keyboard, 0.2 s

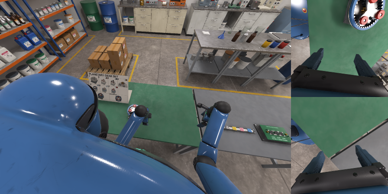R 424 698 289, -2 100 8, 55 -6 84, 94. L 12 726 321, 17 96 24, 8 -26 96, 94. Base. Camera 907, 0 81 59, 100 0 0

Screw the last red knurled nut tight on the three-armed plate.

esc
